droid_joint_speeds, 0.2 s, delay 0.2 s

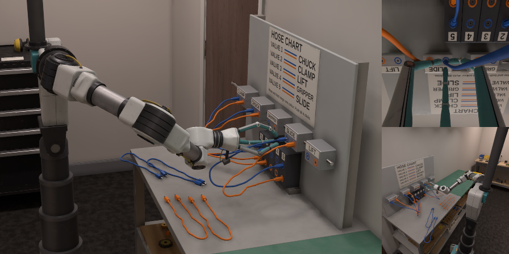R joints 74 55 -114 100 -36 -56 68, 746 -259 215, 99 -1 -12, 7 86 50, 22, tips 0 -17 199, 15 8 200, -15 9 199. Torso joints 457. Base. Camera -142 -2156 1025, 27 90 -34, 96 -29 1

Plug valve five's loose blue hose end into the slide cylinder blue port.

[0.00, 0.00, 0.00, 0.00, 0.00, 0.00, 0.00, 0.99, 0.000, 0.011, 0.000, 0.000, 0.000, 0.000, 0.000, 0.000, 0.000, 0.000, 0.000, 0.000, 0.00]
